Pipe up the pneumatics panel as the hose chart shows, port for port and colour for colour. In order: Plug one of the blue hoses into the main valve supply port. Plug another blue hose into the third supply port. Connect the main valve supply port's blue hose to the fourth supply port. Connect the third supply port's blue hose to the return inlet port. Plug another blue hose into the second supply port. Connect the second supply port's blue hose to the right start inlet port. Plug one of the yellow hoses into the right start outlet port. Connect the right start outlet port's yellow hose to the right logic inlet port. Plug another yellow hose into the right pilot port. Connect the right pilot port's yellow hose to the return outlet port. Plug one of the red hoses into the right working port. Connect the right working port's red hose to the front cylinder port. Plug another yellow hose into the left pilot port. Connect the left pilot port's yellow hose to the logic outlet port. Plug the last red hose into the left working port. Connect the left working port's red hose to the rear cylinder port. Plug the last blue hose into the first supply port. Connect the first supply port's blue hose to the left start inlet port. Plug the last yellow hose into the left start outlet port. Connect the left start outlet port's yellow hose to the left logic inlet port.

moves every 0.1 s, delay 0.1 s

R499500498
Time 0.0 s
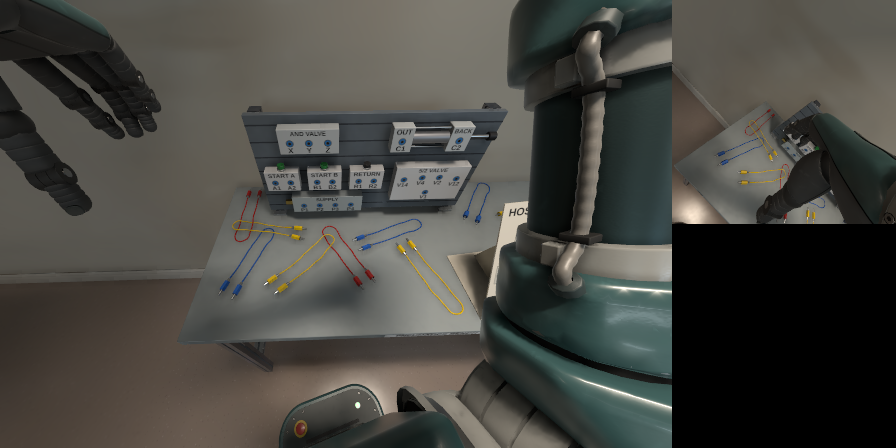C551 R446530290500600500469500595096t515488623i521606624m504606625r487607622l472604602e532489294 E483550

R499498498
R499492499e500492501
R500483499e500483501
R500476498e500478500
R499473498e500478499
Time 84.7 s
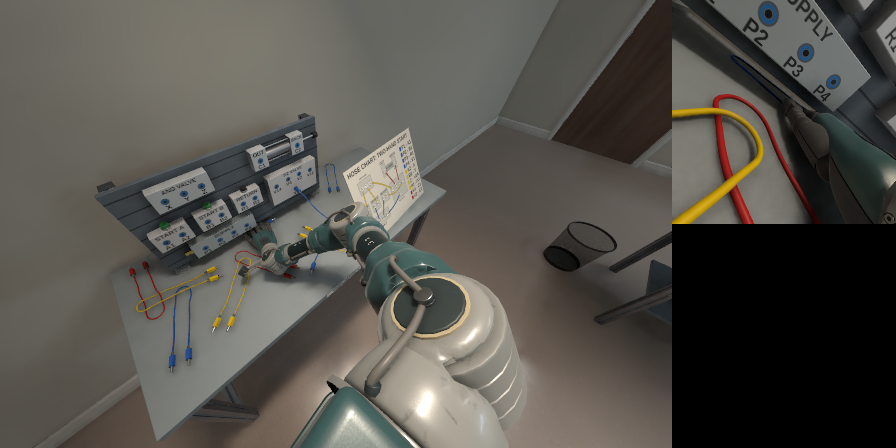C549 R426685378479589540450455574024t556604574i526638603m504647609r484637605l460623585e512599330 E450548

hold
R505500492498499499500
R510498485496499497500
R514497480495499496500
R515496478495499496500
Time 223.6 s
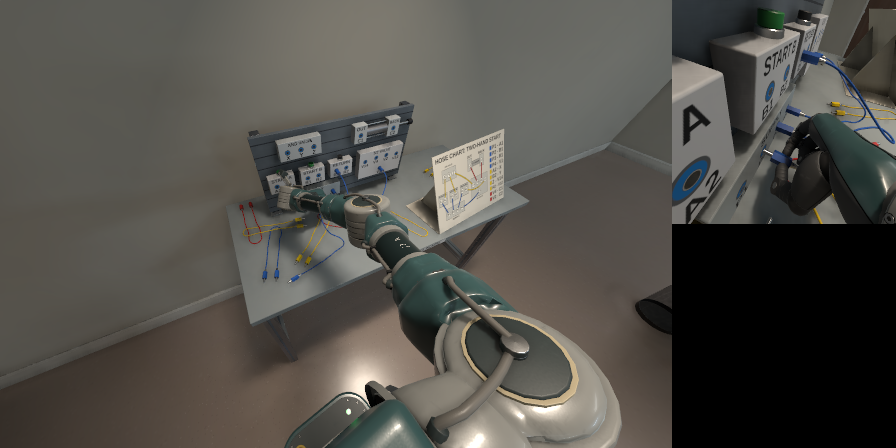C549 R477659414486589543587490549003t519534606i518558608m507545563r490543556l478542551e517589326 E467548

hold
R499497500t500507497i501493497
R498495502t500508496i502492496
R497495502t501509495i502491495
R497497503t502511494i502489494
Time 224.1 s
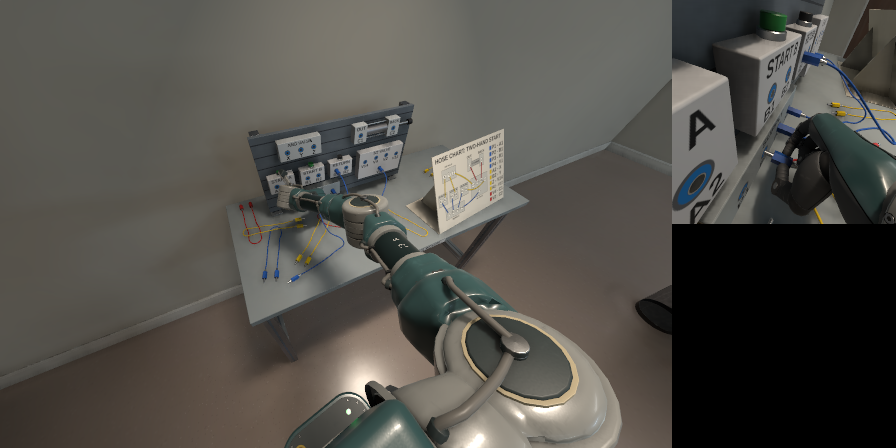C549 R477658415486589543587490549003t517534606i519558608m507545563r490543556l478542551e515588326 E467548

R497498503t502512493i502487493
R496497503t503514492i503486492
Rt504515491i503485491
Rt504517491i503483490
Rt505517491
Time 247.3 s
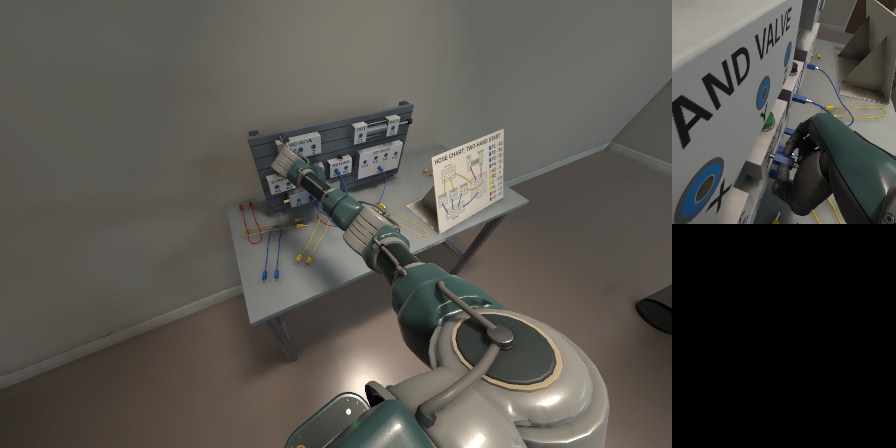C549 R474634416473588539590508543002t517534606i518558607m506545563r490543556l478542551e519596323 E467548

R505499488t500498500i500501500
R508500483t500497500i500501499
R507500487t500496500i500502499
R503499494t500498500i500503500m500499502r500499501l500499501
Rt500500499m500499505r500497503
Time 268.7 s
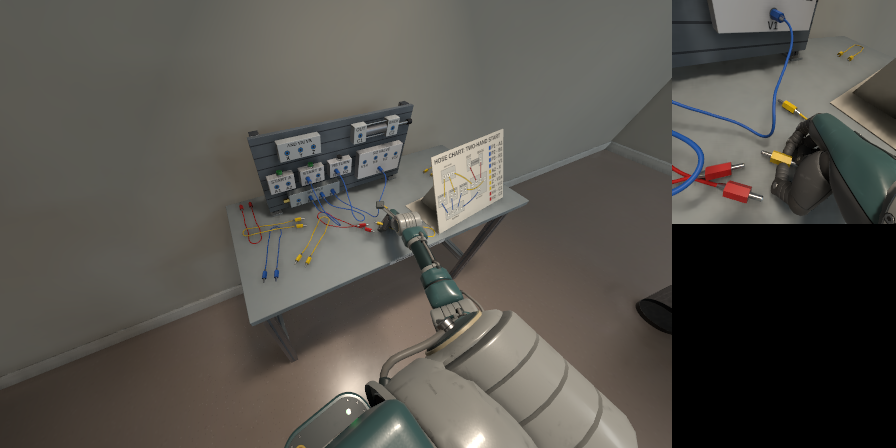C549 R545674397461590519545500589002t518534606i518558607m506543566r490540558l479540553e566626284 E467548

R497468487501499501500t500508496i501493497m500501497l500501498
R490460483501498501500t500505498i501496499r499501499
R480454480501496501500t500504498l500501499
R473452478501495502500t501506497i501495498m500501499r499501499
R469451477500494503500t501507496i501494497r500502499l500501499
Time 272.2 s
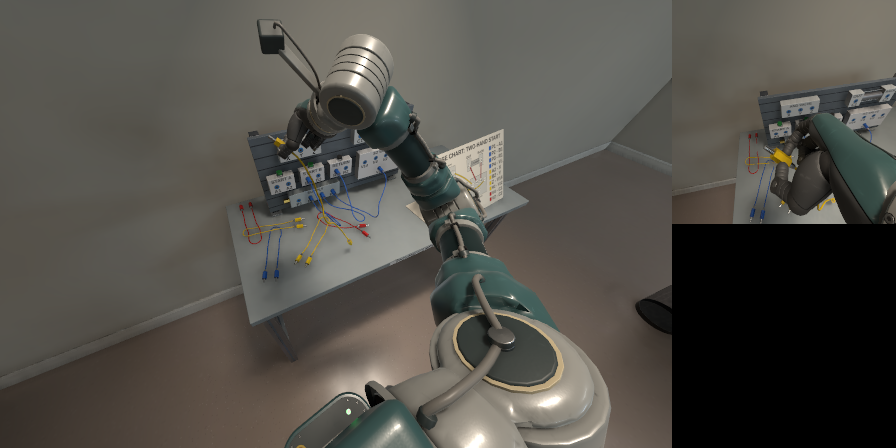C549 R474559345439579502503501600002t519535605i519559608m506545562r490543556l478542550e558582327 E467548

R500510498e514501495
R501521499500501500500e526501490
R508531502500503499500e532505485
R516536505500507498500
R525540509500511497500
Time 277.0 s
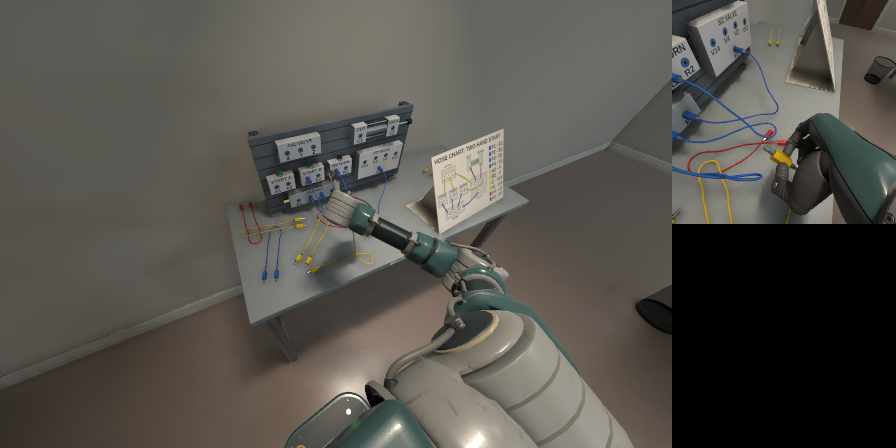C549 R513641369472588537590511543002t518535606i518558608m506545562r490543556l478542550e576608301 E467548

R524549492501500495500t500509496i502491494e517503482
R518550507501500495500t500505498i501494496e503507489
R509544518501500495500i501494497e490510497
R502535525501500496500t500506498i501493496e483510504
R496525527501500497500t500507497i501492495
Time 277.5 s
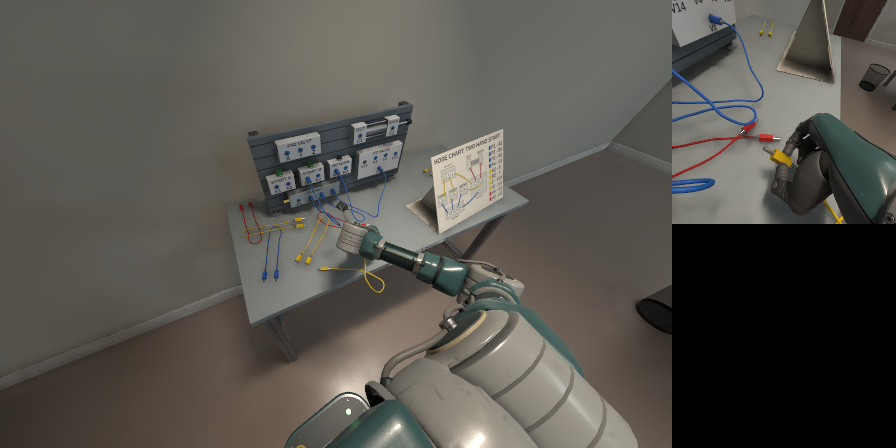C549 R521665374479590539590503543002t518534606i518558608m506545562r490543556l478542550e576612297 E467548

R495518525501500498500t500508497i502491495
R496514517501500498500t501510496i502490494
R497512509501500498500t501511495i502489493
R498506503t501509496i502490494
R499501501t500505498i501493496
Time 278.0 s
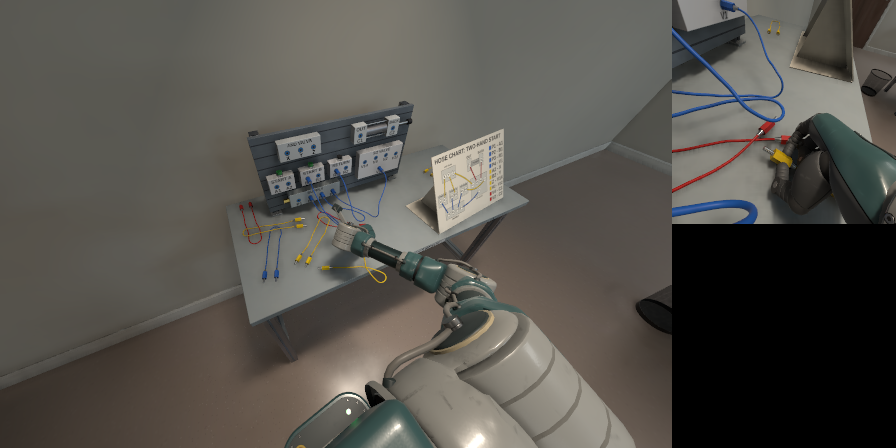C549 R520673382482590539590499544002t518535606i518558608m506545562r490543556l478542550e569615299 E467548

Rt500504499i501494497
hold
Rt500504499i501495498
R500500498t500502499i500498499
Rt500500499i500501500
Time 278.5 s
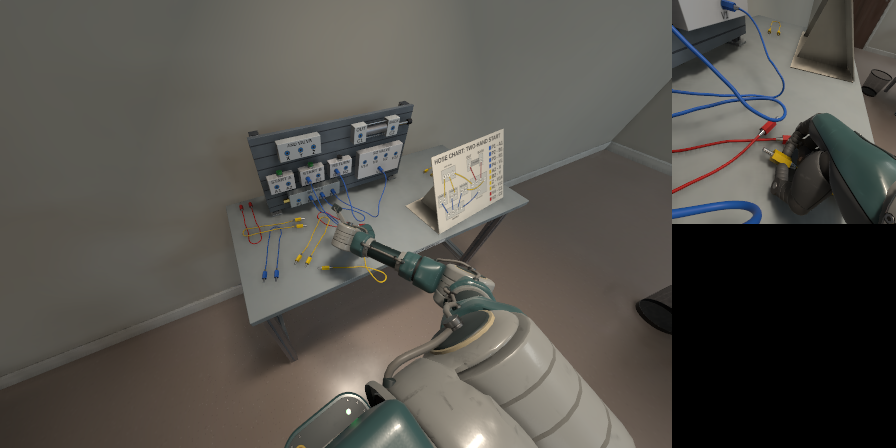C549 R520673382482590540590499543003t518534607i518558608m506545562r490543556l478542550e568615299 E467548

Rt500499500
R500498498t500498500i500502500
R500494498t500497500i500502500
R500487498t500495501i499505499m500500501
R503482493t499495500i499506500m500499505r500499502l500499501
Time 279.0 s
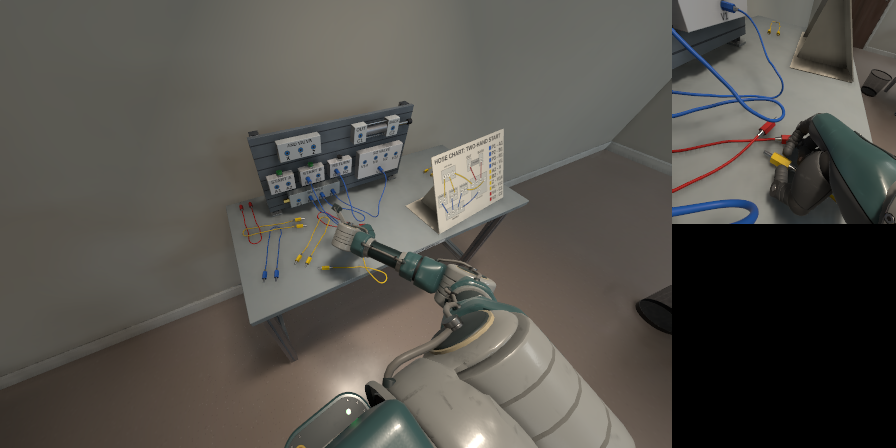C549 R520672382482590540590499543007t518531607i518561608m506545562r490543556l478542550e569615299 E467548

R506479485t499497500i499505500m500499506r500498506l501498505
R508480481i500502500m500500506r500498504l500498504
R508482481m500500506r500498506l501499506e519489497
R505489487m500499505r500499505
R502496494m500499504l501500504
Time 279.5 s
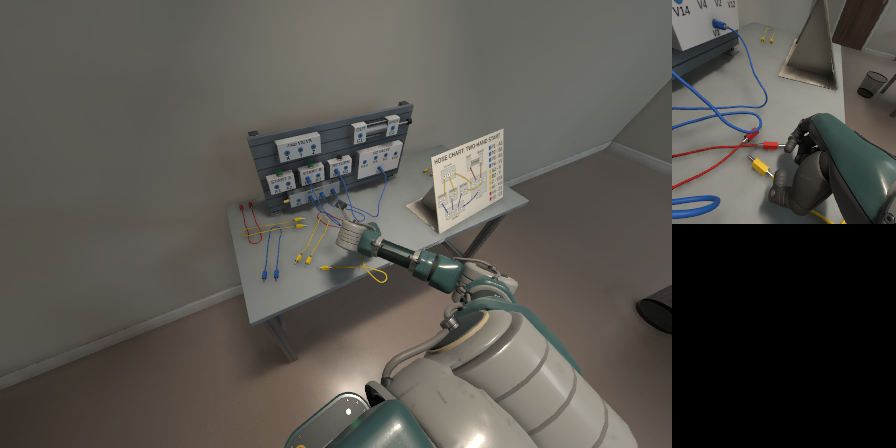C549 R523662374482590540590499543013t517527607i517567608m506544572r490540563l479539557e577610298 E467548

Rl500500502
Rr500500501
Rr500500501
hold
R499501500500501500500
R496505504500506500500
R494510508500512500500
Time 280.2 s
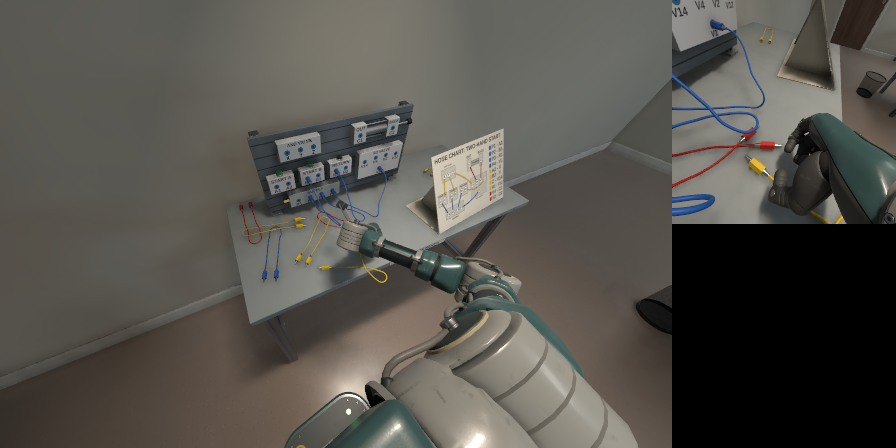C549 R523662374482590540591499542013t517527607i517567608m506543574r490540566l478539559e575612298 E467548

R492513511500515500500
R491513511500516500500
R492512510500515500500
R494511507501511500500
R496511503501506500500
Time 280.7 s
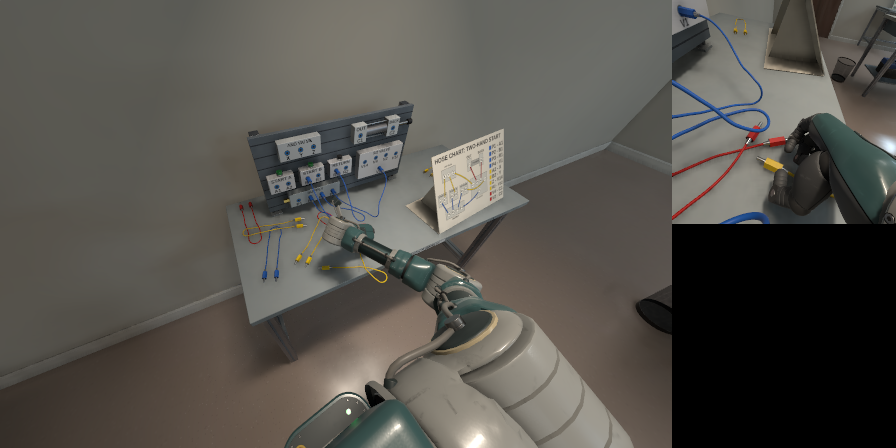C549 R520668380492590543598500519013t517527607i517567608m506543574r490540566l478539559e561618300 E467548

R497510500
R496506498
R494504497
R493503498
R495504499
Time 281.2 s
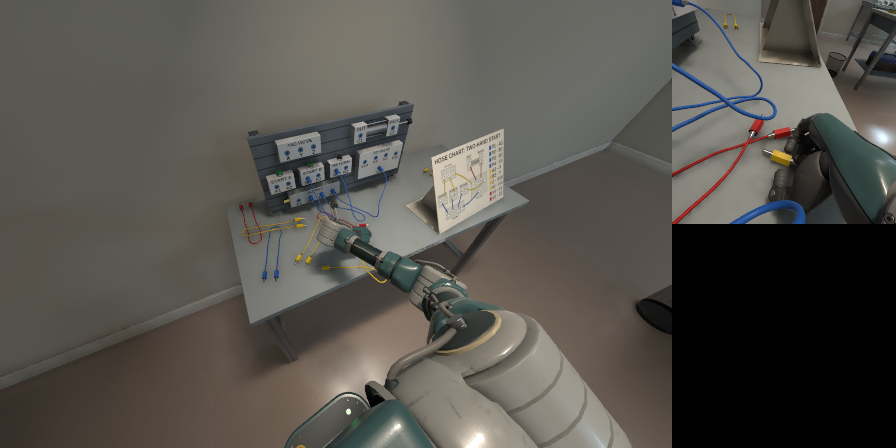C549 R517673381494590544599500514013t517527607i517567608m506543574r490540566l478539559e555620301 E467548

R500505499
R503504499
R503503499
hold
hold
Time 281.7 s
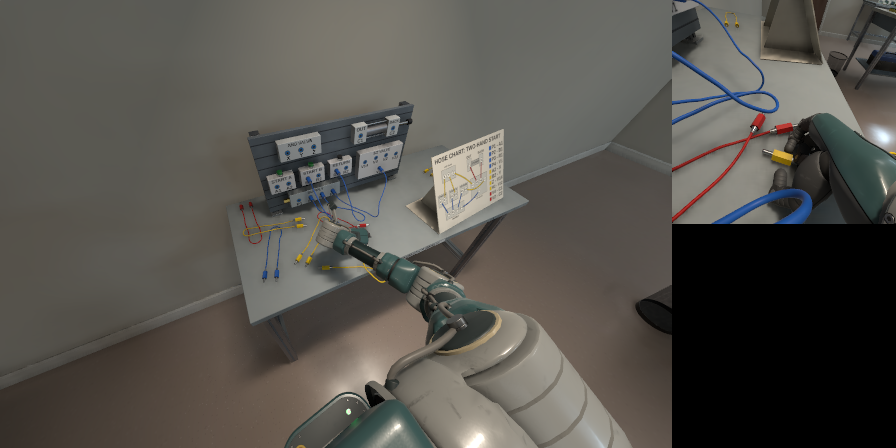C549 R517675381494590544599500514013t518527606i518566607m506543574r490540566l478539559e555621301 E467548

Rt500505500i500496500
hold
Ri500496500
Rt499503500i500496501
Ri500496501
Rt499502500i500496501
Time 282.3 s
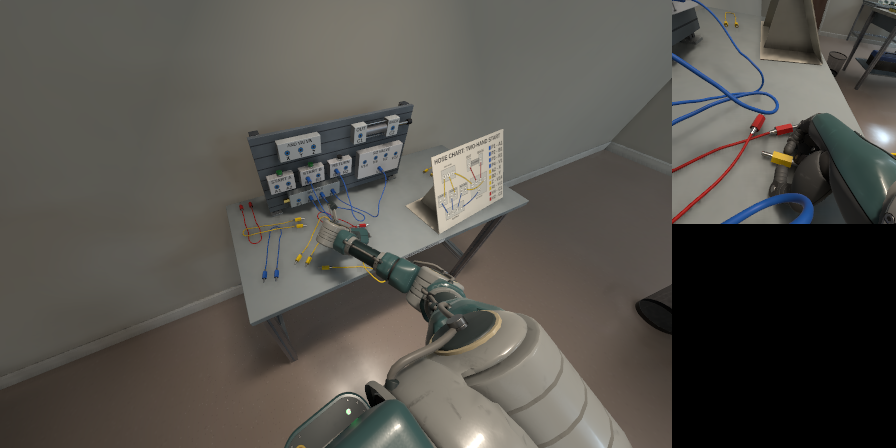C549 R518675381494590544599500514006t518532606i518561607m506543574r490540566l478539559e555620301 E467548

Rt499499500i500499500
Rt500503498i501496498m500500498r500500498l501500499
Rt501507496i502493496m500500497r500500497l501500497
Rt501509496i502491496m500500497
Rt500510496i501491496m500500497r500500497
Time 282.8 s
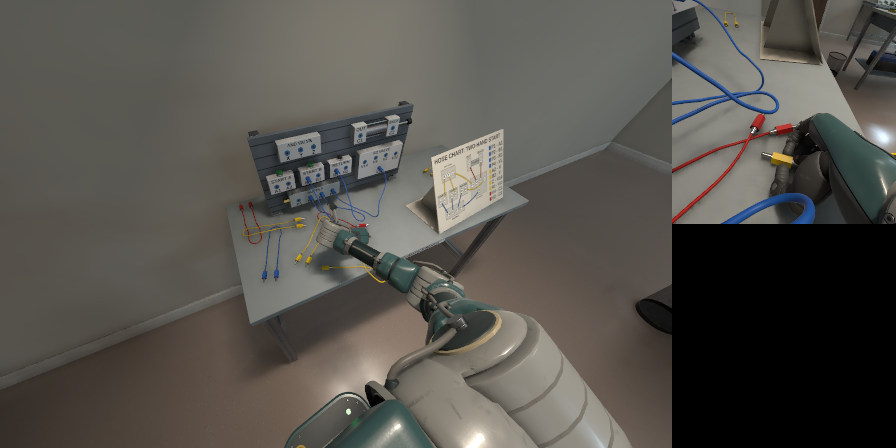C549 R518675381494590544599499514003t518533605i519559606m506543571r490540563l479539557e555621301 E467548

Rm500500497r500500497l500500498
Rm500500497l500500498
Rm500500497r500500497l500501498
hold
R501498496t501509496m500500497r500501497l500501498
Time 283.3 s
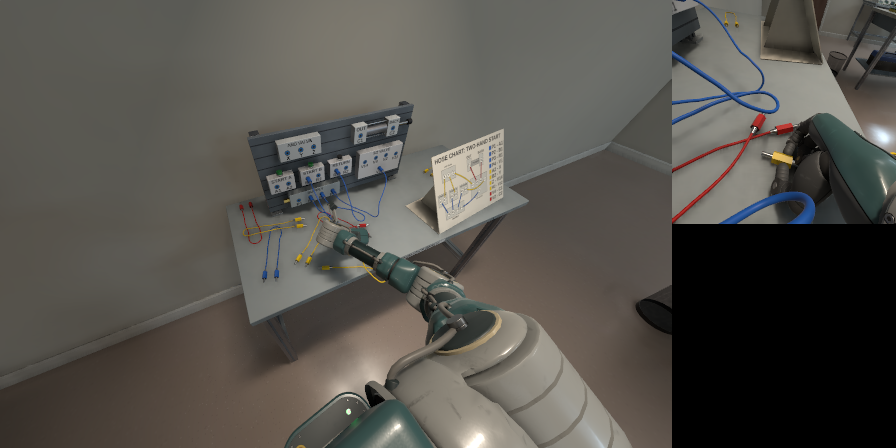C549 R517675381494590544599500514002t518534605i518559606m506543567r490540559l479540554e555620301 E467548

R502488493500498500500e512495500
R503474492500497501500t501508496i502492497m500500497r500501498l500501498e519491501
R503459492500496502500t500507497i501494498m500501498l500501498e521488503
R500449494500496502500t501505497r499501499e518487506
R497441498500497502500t501507497m500501499e512485511
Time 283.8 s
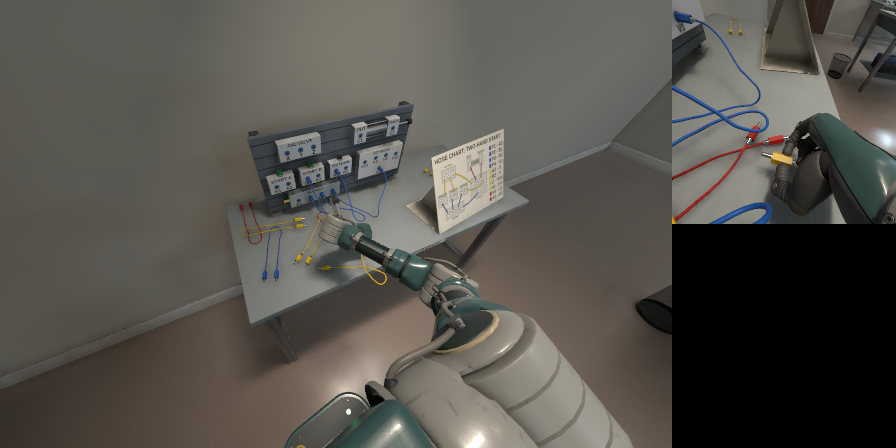C549 R518663378490590543598502519003t518534606i519559607m506544563r490541557l478541551e561618301 E467548

R494436501499497502500t501508496i501492497r500501499e505484515
R491434503499497502500t501509495i502491496r500501499e499483518
R485440507500495503500t501510495e493483519
R472455515500490505500e485487519
R462471524499486507500t501509495i501492496r500501500e477490519
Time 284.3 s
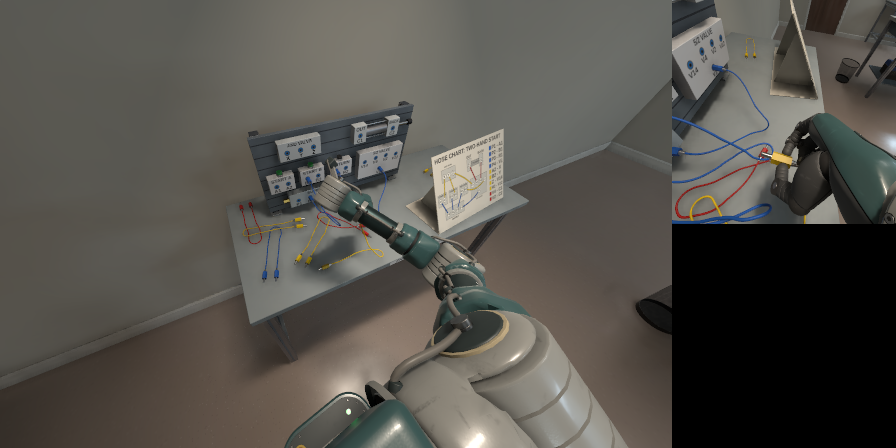C549 R513631381483589542596506526003t518534606i519558607m506545563r490542556l478542551e563610308 E467548

R459488535498487507500t501507496i500494497e470492519
R463499542499491506500t501508496i501493497e466492518
R470509545500495504500t501509495i501492496e464492516
R476513543501497502500t501510495i501491496e465490514
R481513538
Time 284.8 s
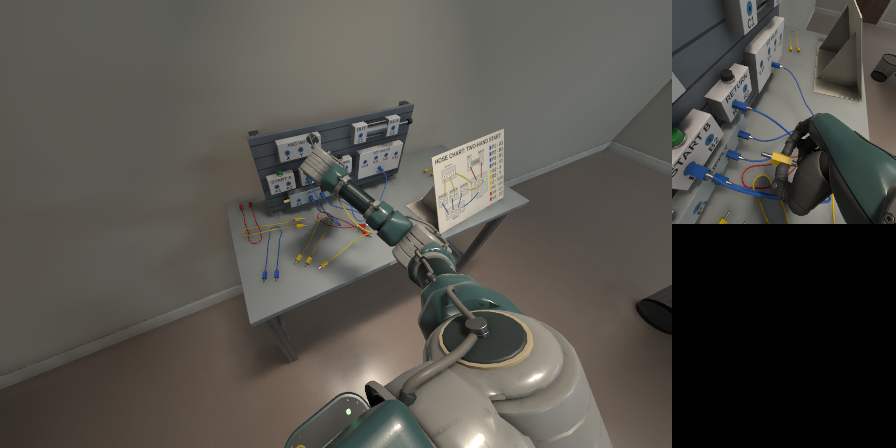C549 R493630403468588535589516542003t518534606i518558607m506545563r490543556l478542551e544603319 E467548

R485511531501499501500
R488509524
R492506517
R496503508
Rt501509495i501493496
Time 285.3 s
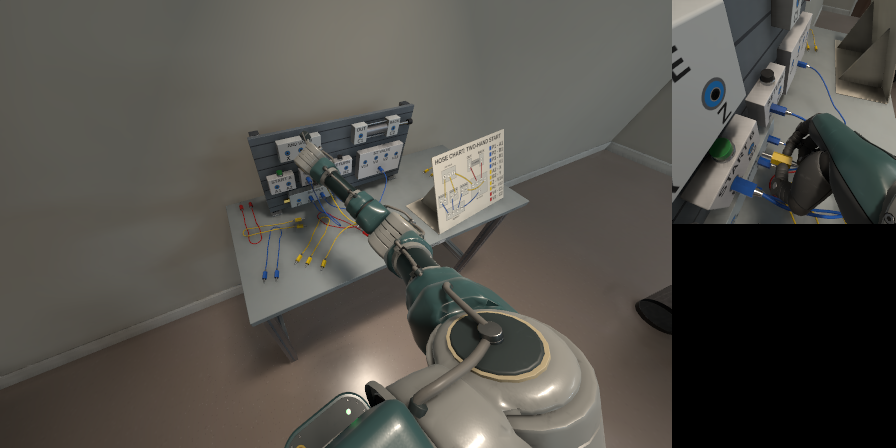C549 R487634415467588534589517543003t518534606i518558607m506545563r490543556l478542551e533600322 E467548

Rt501506497i501496498
Rt500504498i500497499
hold
hold
R501500498
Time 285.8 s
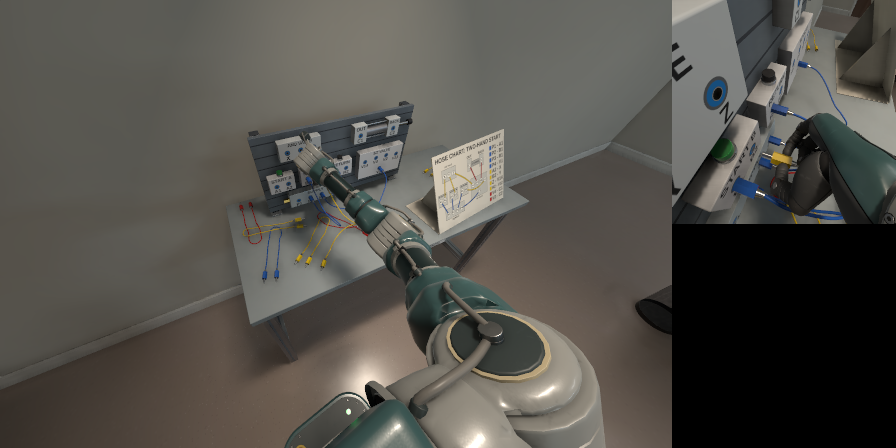C549 R487634415467588535589517543003t518534606i518559608m506545563r490543556l478542551e533599322 E467548

hold
hold
hold
hold
R497500503499502499500
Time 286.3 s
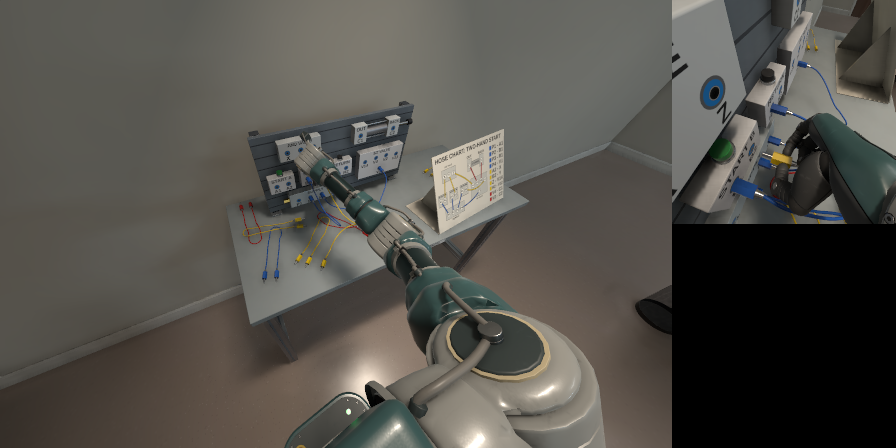C549 R487634415467588535589517543003t518534606i518559608m506545563r490543556l478542551e533600322 E467548

R495500506498504499500
R495499505
R497499503
R499498501
R499499500
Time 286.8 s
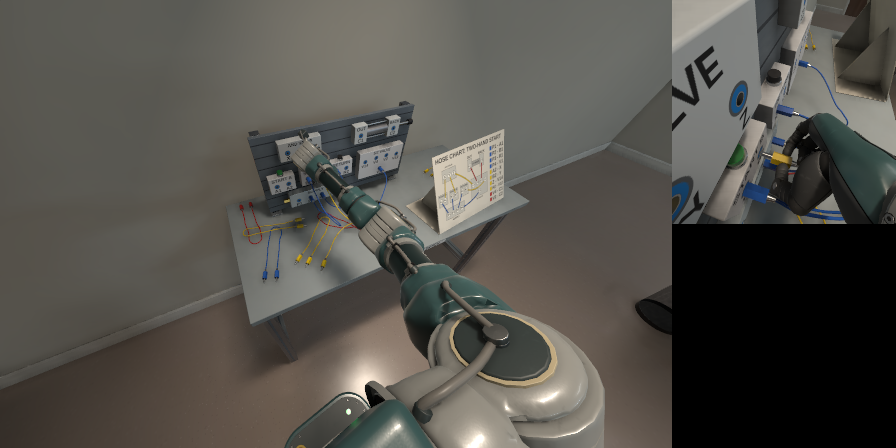C549 R486634418469588534590517540003t518534606i518559608m506545563r490543556l478542551e527597324 E467548

R499499500
R498499501
R498498501
hold
R500498500
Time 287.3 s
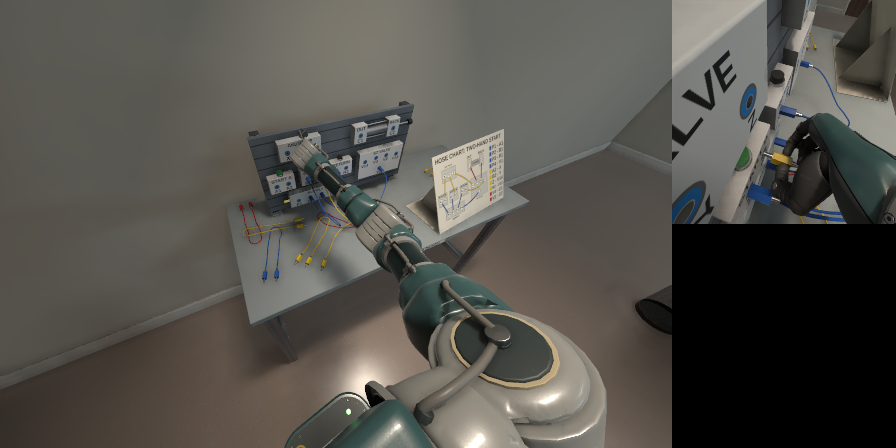C549 R485634419469589534590517540003t518534606i518559608m506545563r490543556l478542551e526596324 E467548

hold
R499499499
Rt502505498i501495498
Rt502506497i501494497
Rt502507496i502493496
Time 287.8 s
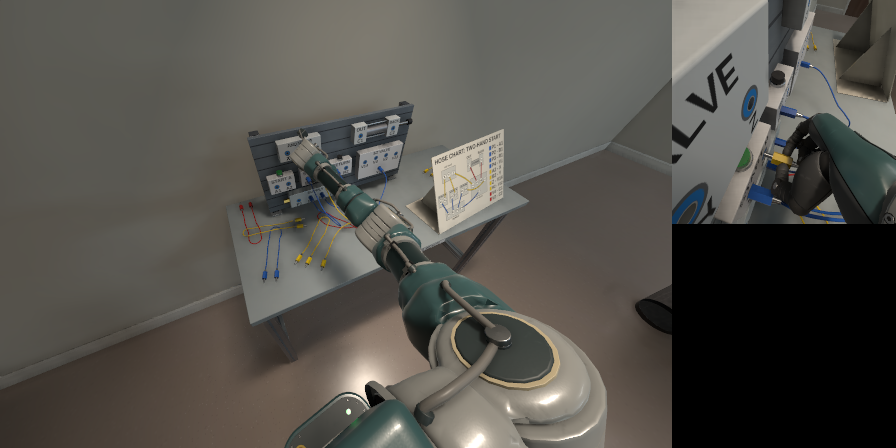C549 R485634419469588535590517540003t518534606i518559608m506545563r490543556l478542551e526596324 E467548

Rt502508496i502492496
Rt502513493i502488493m500500501
R499498500t502517491i502485491
R499498502t502517490
R499498503t503518490i503485492
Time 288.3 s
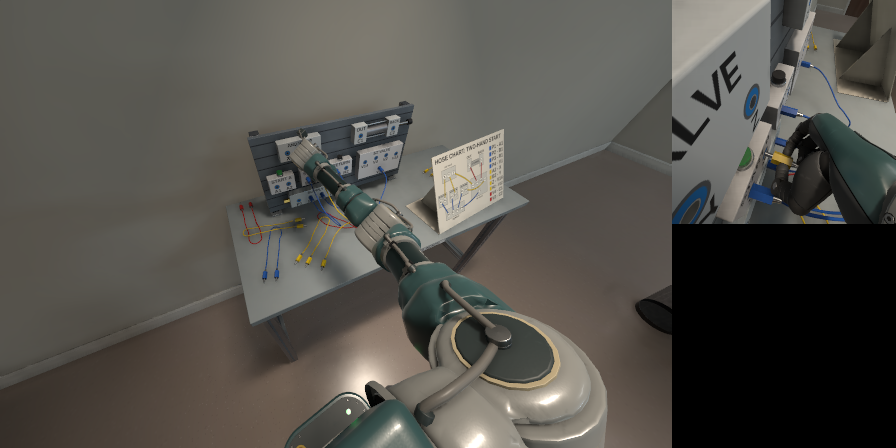C549 R485634419469589534590517539002t518534606i520558606m506545563r490543556l478542551e525595324 E467548

R498498503i502484492m500500499
R496497503
hold
R498497501
hold
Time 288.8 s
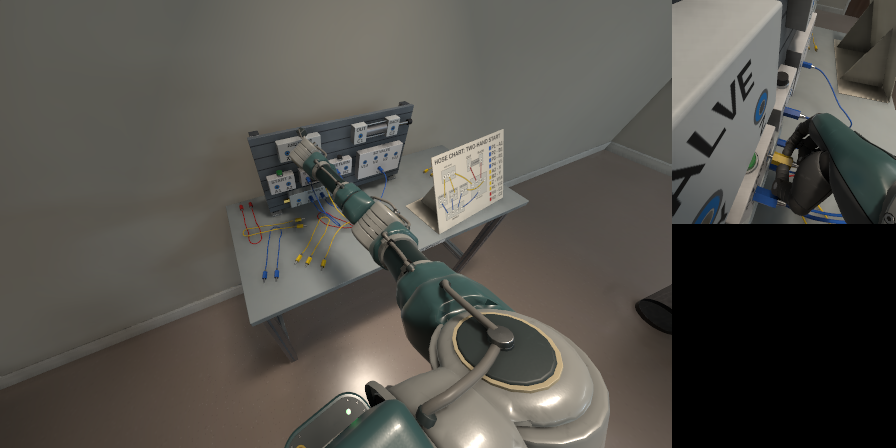C549 R484634421469589534590517539002t517534606i519557607m506545563r490543556l478542551e524594325 E467548

hold
R498498499t503515491i502488493
R499498498t501506497i501495498
R499497497t499499500i498500500
R500497495t500498500i495501499
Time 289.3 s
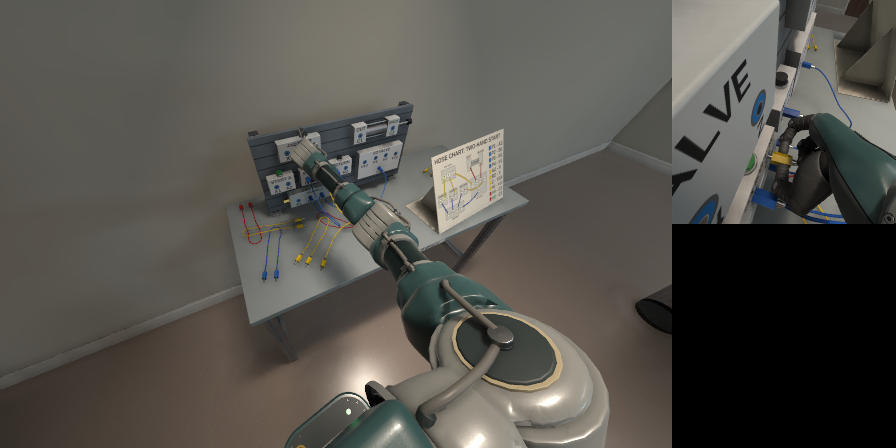C549 R484634420469588535590517539003t517534606i520558608m506545563r490543556l478542551e524594324 E467548

R505499489500498500500t500498500i498501499
R509501485500496500500t500497500i499501499
R508501488t500497500i499502500
Rt500498500i499503500m500500502r500499501l500499501
Ri500503500m500499506r500500503
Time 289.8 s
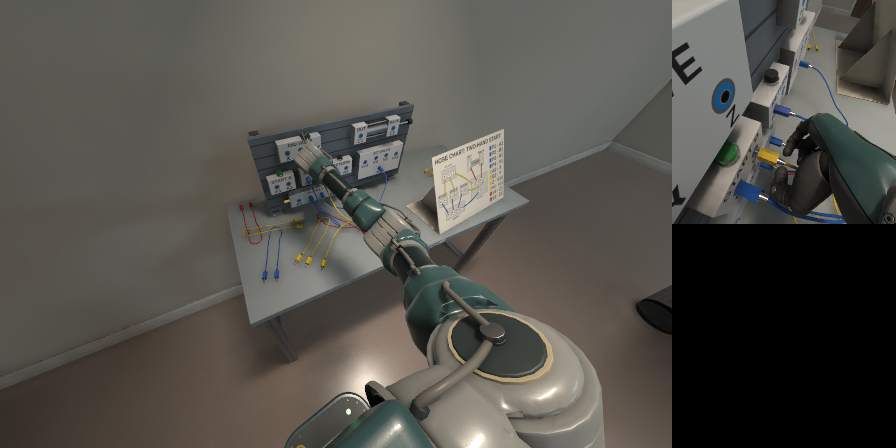C549 R487634416467588534589517543008t517530606i518561607m506545563r490543556l478541551e530599323 E467548

R499499499t500501500i500502500m500498507r500499504l501498505
Rm500499507r500499503l501499504
Rm500500506r500497504l501498504
R501498498r500498504l500500504
Rl500500504
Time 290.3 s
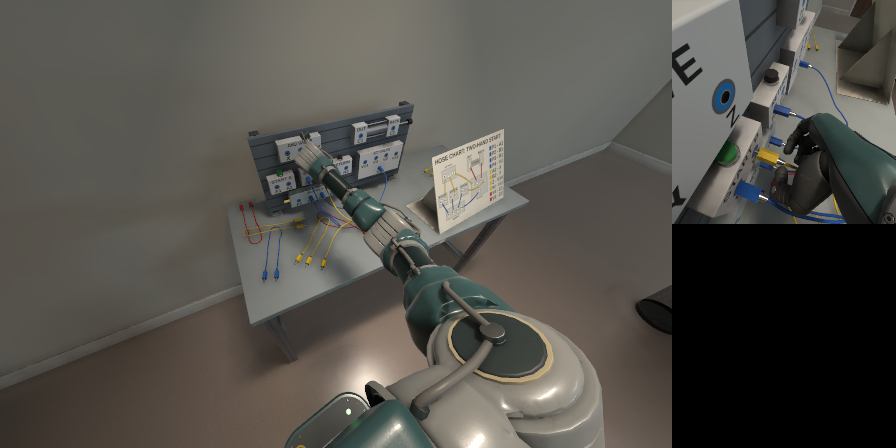C549 R487634416467588533589517543008t518530606i518563607m506543573r490540562l479539557e531599323 E467548

Rr500500502
R500499498m500500501r500500502
Rr500500502
hold
Rt500505500i500496501
hold
R499499499i500495500
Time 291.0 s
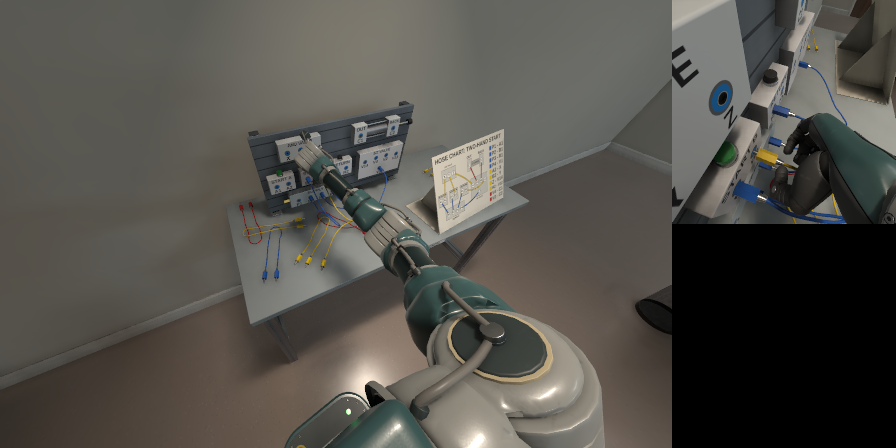C549 R487634416467588533589517543005t518533606i518562608m506543574r490540566l478539560e531599323 E467548

Rt500502500i501494500
hold
Rt500501500i501495500
Rt500502500i500495499
Rt500502500
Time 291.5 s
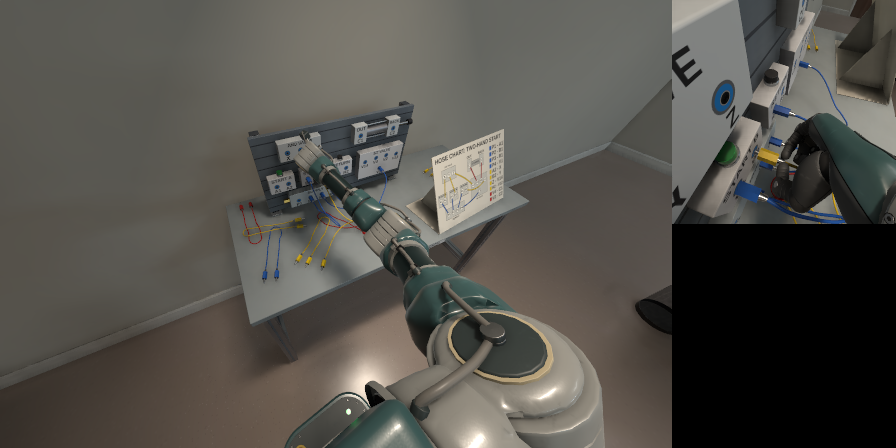C549 R487634416467588533589517543000t517536606i519555608m506543574r490540566l478539560e531598323 E467548

Rt500499499i500499499
Rt501503497i501495497m500500499r500500499l500500499
Rt501504498m500500498r500501498l500500498
Rm500500497
Ri501495498r500501498l501500498
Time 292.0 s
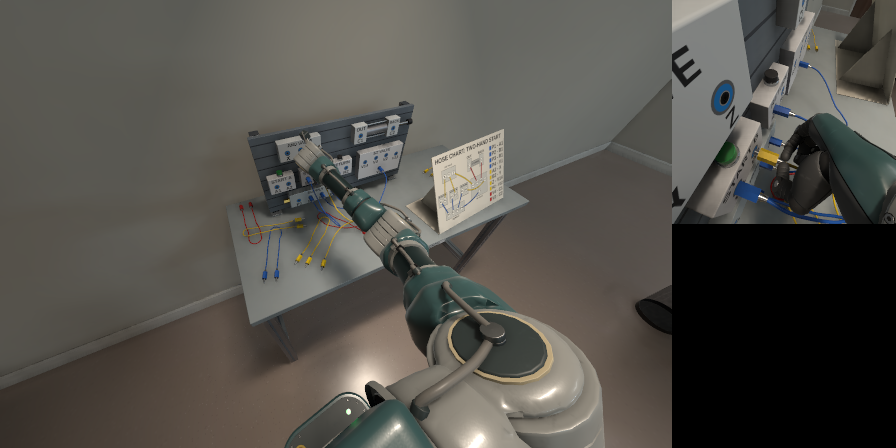C549 R487634416467588533589517543000t518536606i519552608m507543572r490541564l478539558e531599323 E467548

Rt501505497i501495497m500500498r500500498
Rt500506497i501494497m500500498
R499498499t500507496i501493496r500500498l500501499
R498497500
R497497502t501509496i502492495m500500499l500500499
R495497504
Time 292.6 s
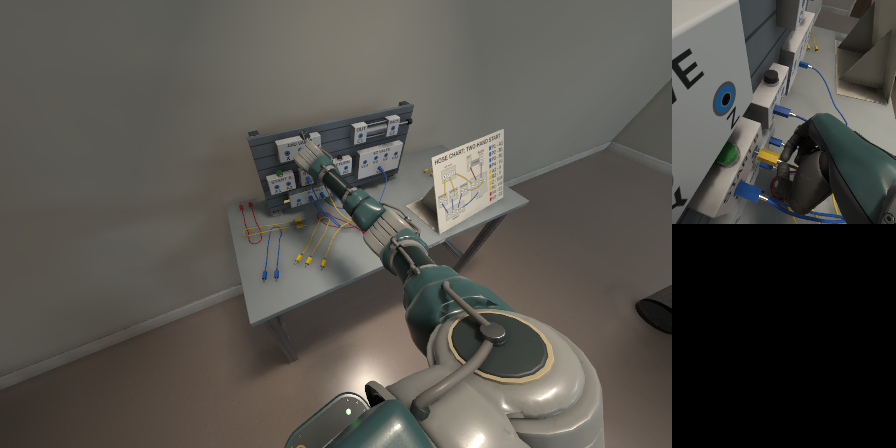C549 R487634416468589533589517542000t517536606i519552608m507543570r490541561l479540556e530598323 E467548

R494497507t502510495i502491494m500501498r500500499l500500499
R493497508
R492496508t503511494i502490493l500501499
R491496507
R492496506t503512494i502488493m500500499r499501499l500500499
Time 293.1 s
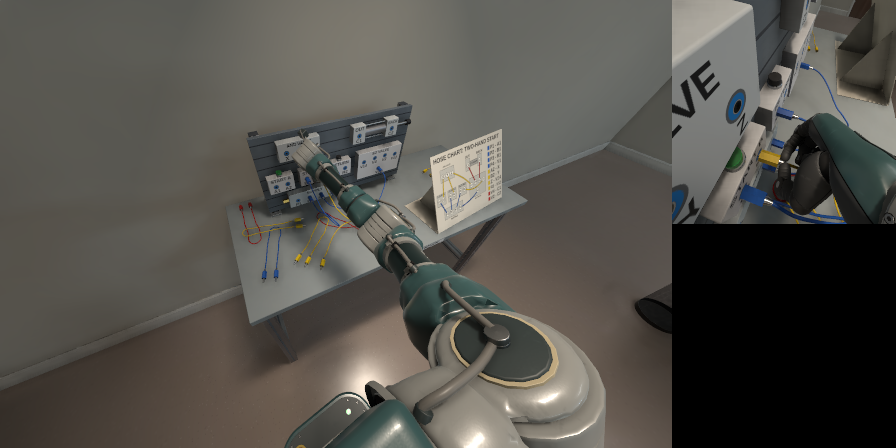C549 R485634419468589533589517542000t516536606i519552608m507544568r490541561l478540555e526596325 E467548

R493496504
Rt503513493i502487492m500500499r500501498
hold
Rt504514492i503486491m500500499l501501499
hold
R495497502t504515491i503485490m500500499
R499499499
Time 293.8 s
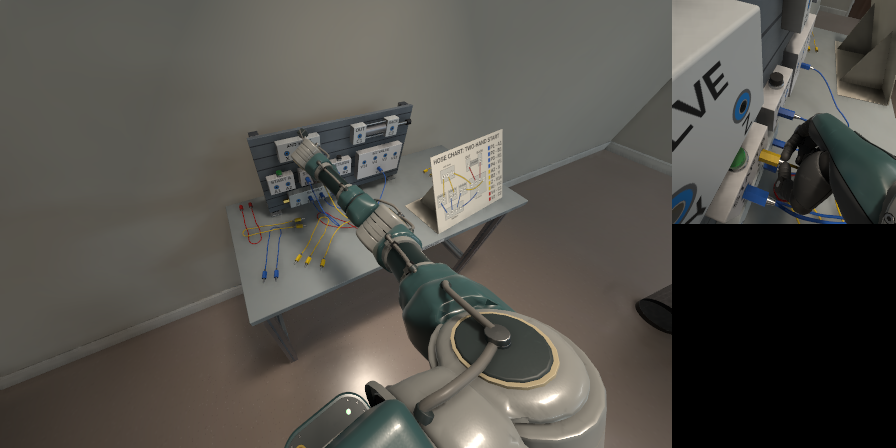C549 R485634419468589533589516542000t515537606i519553608m507544566r490542558l479541553e526596325 E467548

R501500496t504516490i503484489m500500499r499500499l500500499
R501500494500499500500
Rt504518489i503483488m500500498r500501498
R500498495
Rt504518488i504482487l500500499
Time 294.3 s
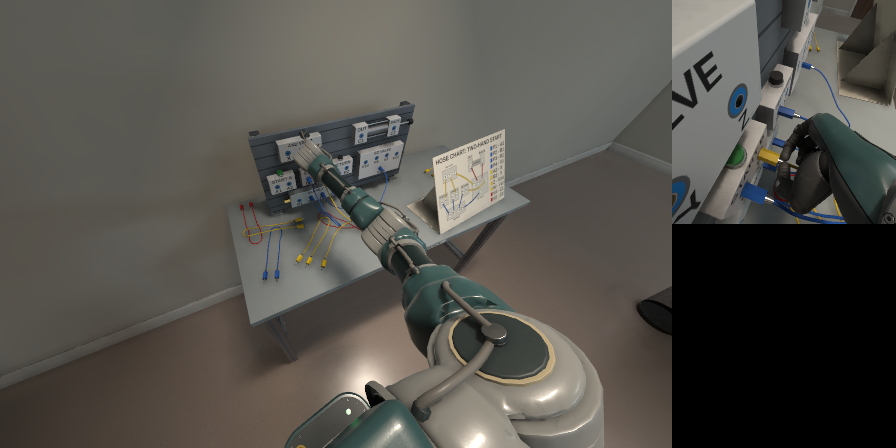C549 R487634417468589533589516543000t516537606i519553608m507544564r490542557l478541552e529598323 E467548

Rt504519487i504481486
hold
Rt503517489i504484488
Rt501507495i501496495m500499503r500500503l500500502
Rt501495500i499510499m499499507r500497505l501498507
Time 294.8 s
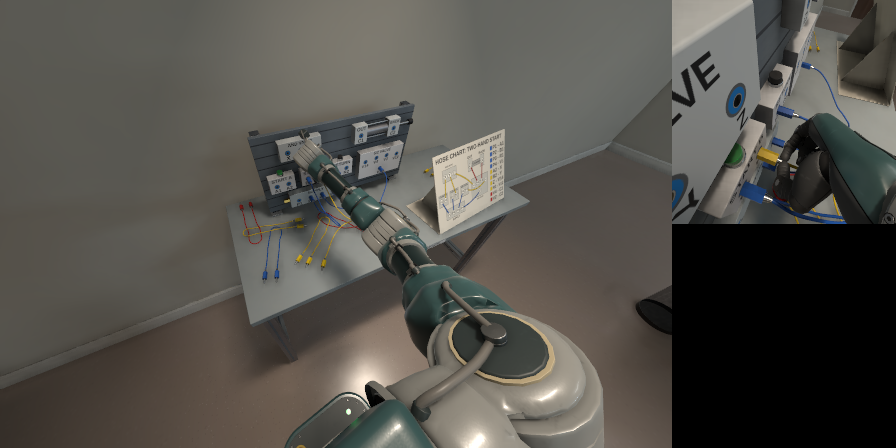C549 R486634417468589533589517543000t517537607i519552608m507544564r490543557l478541552e530598323 E467548

Rt500490500i498515500m499500509r500497509l500499505
Rt500488501i498515501l500499503
Rt500492501i499507501m500500504l500500502
Rt500498500m500500502
hold
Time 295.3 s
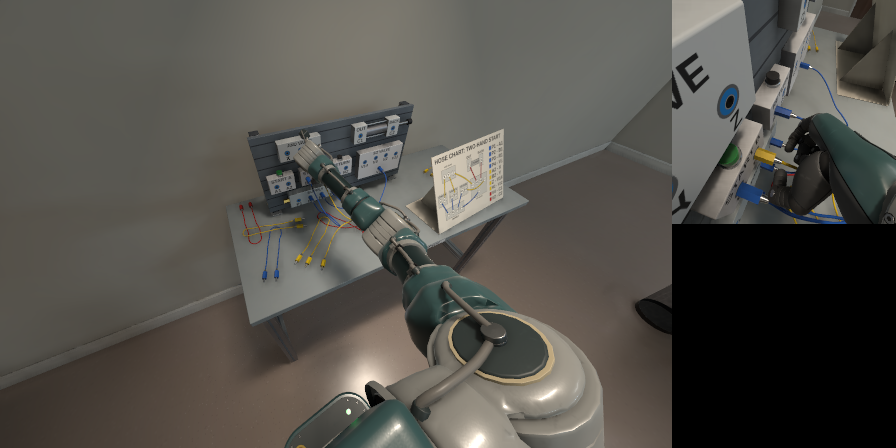C549 R487634417468589533589517543014t518527607i517567608m506543574r490540566l478540558e530598323 E467548

Rl501500501
hold
R501496496
R503490493e508498502
R504483490
R505477487
R504480488
